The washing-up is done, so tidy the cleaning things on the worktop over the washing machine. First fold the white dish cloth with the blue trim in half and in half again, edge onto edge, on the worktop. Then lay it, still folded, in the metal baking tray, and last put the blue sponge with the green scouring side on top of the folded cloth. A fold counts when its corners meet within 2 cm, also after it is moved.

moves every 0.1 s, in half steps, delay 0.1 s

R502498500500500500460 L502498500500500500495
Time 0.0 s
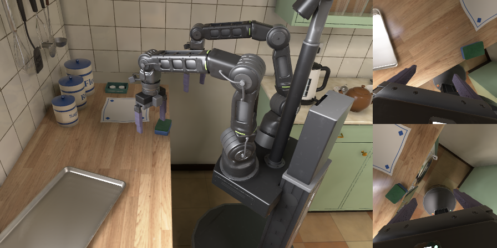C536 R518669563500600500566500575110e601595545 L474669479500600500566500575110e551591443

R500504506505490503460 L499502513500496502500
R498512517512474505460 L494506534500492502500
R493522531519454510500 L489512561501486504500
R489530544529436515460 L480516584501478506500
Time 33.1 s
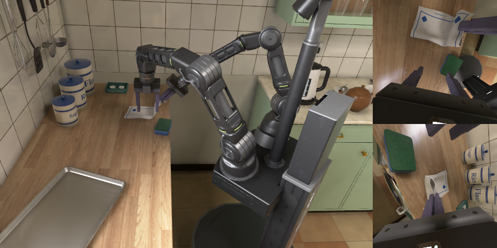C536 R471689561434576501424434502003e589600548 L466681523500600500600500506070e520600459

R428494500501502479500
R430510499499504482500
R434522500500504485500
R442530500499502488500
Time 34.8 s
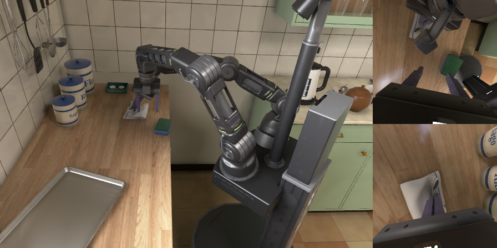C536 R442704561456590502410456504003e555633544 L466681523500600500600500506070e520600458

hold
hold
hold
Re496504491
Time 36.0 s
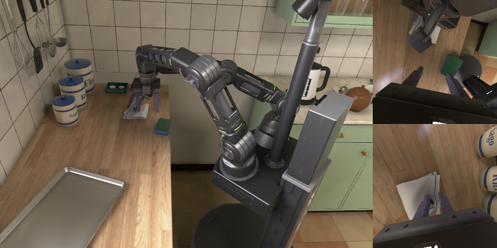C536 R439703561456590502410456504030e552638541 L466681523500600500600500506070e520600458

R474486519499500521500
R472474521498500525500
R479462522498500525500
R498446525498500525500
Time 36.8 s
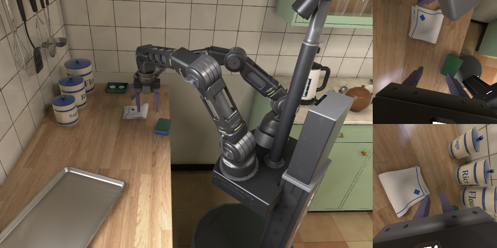C536 R438689572434575501425434505030e563621549 L466681523500600500600500506070e520600458

R598456560500502498500
R603460554496504493500
R607466549493510487500e566456508
R615472545486518479500e554464493
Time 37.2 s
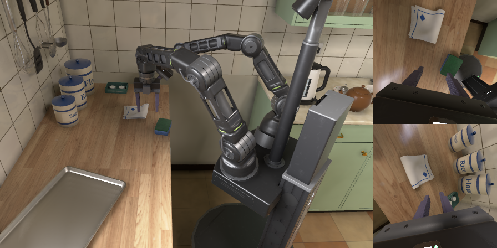C536 R459679584435576501425435507030e581608555 L466681523500600500600500506070e520600458

R617478536482524470500e541474490 L501500504
R618482534481528468500 L495504520502502500500
R619484532480530468500 L489510538
R619484530479528466500 L483518556504502501500
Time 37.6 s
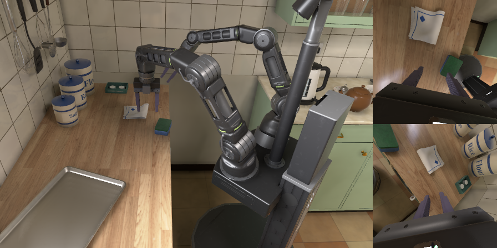C536 R487674593452587501417454530030e595599554 L465681526501600501600499505070e517601462

R619484530479528466500 L480520569506504500500
R621484529481528468500 L477522574506504500500
R619484530481528468500 L478522576507504502500
R610484528482526470500 L479520573507504502500
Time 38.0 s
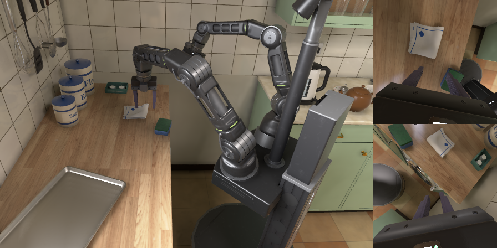C536 R509671599469595496417476551030e601598555 L460686539501600504600499503070e512606471

R595488523485522473500e501502506 L481518565506504500500
R566492514489514482500e492502500 L487512545504504501500
R538496505493508489500e505504513 L492506525
R528492503499506494500e529506534 L496504516502500501500
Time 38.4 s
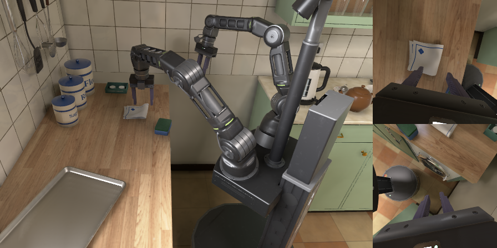C536 R528669604485598488424496565030e603597556 L457690553501600507600499499070e508614481

R518490506501506498500e526504529 L498502509
hold
hold
hold
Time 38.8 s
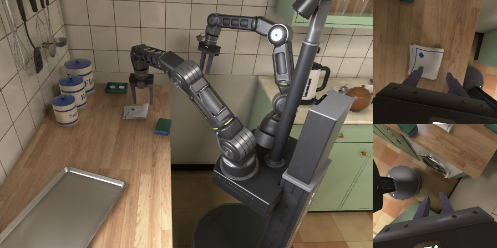C536 R532667604487598488426498567030e608598560 L456691555500600508600500499070e507615483

hold
L481502507505500503500
L456508515510500508500
L432512524515498511500
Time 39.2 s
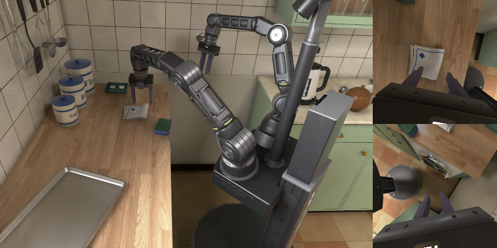C536 R532667604487598488426498567030e608598560 L454691556500600510600500499070e507616483

L417514529518498512500
L411516531518498514500
L409518531520496515500
L415518530520496514500
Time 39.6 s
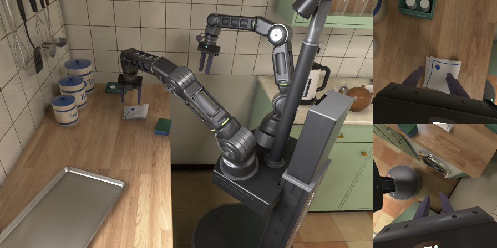C536 R532667604487598489426498567030e608598560 L437694562491597521600509501070e501624486

L424518526518498512500
L447524520513500509500
L472532511506500507500
L489534505
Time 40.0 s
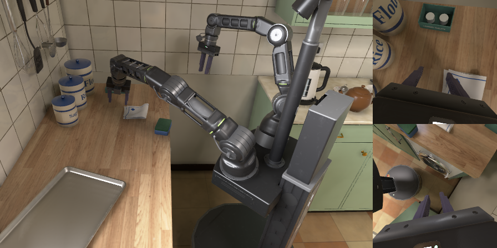C536 R532667604487598489426498567030e608598560 L421699568484593532599516504070e496635490

L498530499
L501518498
hold
L506504499
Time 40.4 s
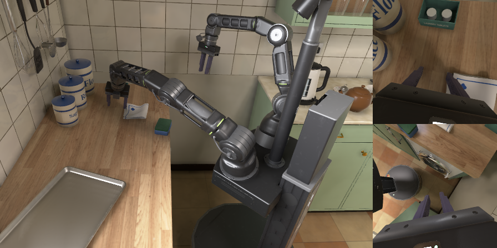C536 R532667604487598489426498567030e608598560 L419705569482593533598517505070e495637490

L510504499
L515504500
L516504500
L514504498500500500500
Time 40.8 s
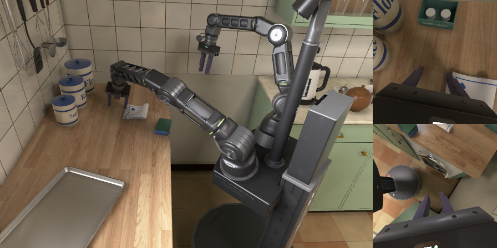C536 R532667604487598488426498567030e608598560 L420705569482593533598517505070e495636489

L512500499
L508486500
L504468499
L502456500
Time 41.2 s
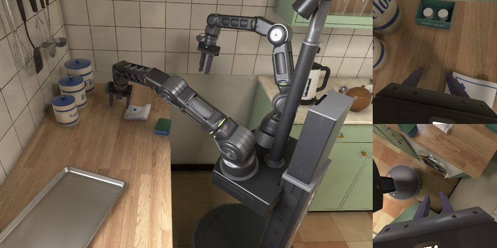C536 R532668604487598488426498567030e608598560 L422703569482593533598517505070e496633488

L504460499
L504476499
hold
hold
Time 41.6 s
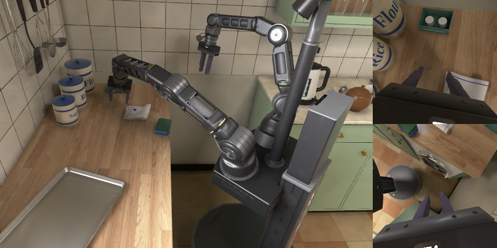C536 R532667604487598489426498567030e608598560 L423697569482593533598517505070e497632489

hold
L525498492494500500495
L550500487487502497500
L574498483482504494500
